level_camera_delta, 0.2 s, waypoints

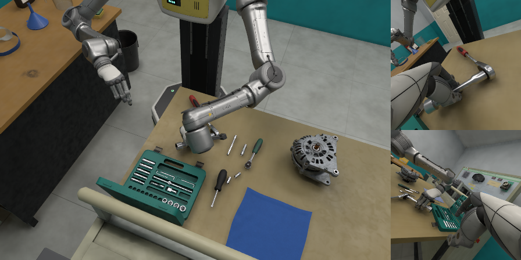R -250 841 763, 32 84 -44, 44 -55 -71, 33, tips 13 17 134, 16 85 135, 7 47 80, -11 43 71. L 5 976 658, 4 100 7, 39 5 -92, 0, tips 17 -44 134, 26 -58 136, 7 -53 135, -11 -52 131. Camera 993, 1 80 60, 100 -1 0

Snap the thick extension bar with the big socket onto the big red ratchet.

R500500500500500500499t500500500m500500499r500500500 L500499500t500500500i499497500m500496500r500496500
